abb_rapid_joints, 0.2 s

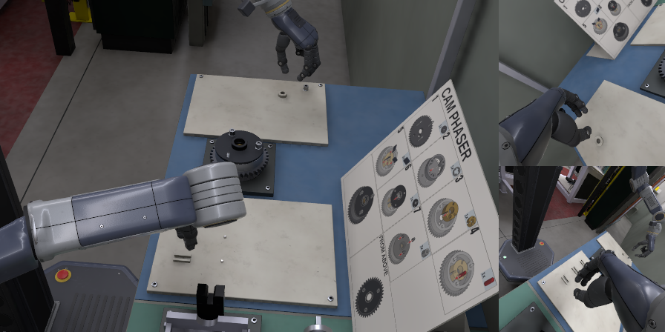R joints 67 68 -91 90 105 -87 -89, 388 -237 114, 1 0 -100, -34 94 0, 10, tips 15 35 125, 23 59 125, 6 60 125, -10 40 66, -21 39 60. L joints 64 72 -98 84 73 -43 0, 554 279 91, 0 0 -100, -92 40 0, 25, tips 15 -27 124, 24 -67 125, 6 -67 125, -10 -40 66, -21 -39 59. Torso joints 704. Base. Camera 487 -793 802, -1 73 -69, 100 6 4
T_ROB_R: MoveAbsJ [67.5,67.6,-91.5,90.0,104.6,-86.6,-88.5], vmax, fine, tool0;
T_ROB_R: g_MoveTo 9.9;
T_ROB_R: Set_thumb [14.8,34.6,124.7];
T_ROB_R: Set_index [23.4,59.3,125.4];
T_ROB_R: Set_middle [6.3,59.8,125.5];
T_ROB_R: Set_ring [-9.5,40.1,65.8];
T_ROB_R: Set_little [-21.0,38.8,59.8];
T_ROB_L: MoveAbsJ [63.6,71.8,-98.4,84.3,72.5,-43.2,0.2], vmax, fine, tool0;
T_ROB_L: g_MoveTo 25.1;
T_ROB_L: Set_thumb [14.7,-26.9,124.2];
T_ROB_L: Set_index [24.0,-66.6,125.1];
T_ROB_L: Set_middle [6.3,-67.4,125.3];
T_ROB_L: Set_ring [-10.3,-40.4,65.8];
T_ROB_L: Set_little [-21.5,-39.5,59.2];
Set_torso [704.4];
Set_base [0.0,0.0,0.0];

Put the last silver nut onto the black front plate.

T_ROB_R: g_MoveTo 10.5;
T_ROB_R: Set_thumb [15.0,35.3,124.7];
T_ROB_R: Set_middle [6.4,59.7,125.5];
T_ROB_R: Set_ring [-9.6,40.2,65.3];
T_ROB_R: Set_little [-20.8,38.7,59.9];
T_ROB_L: MoveAbsJ [62.2,71.2,-97.2,80.7,61.6,-44.3,18.2], vmax, fine, tool0;
T_ROB_L: g_MoveTo 25.5;
T_ROB_L: Set_thumb [14.6,-27.1,124.2];
T_ROB_L: Set_index [24.2,-66.8,125.1];
T_ROB_L: Set_middle [6.1,-67.5,125.6];
T_ROB_L: Set_ring [-10.3,-40.3,65.5];
T_ROB_L: Set_little [-21.2,-39.5,59.2];
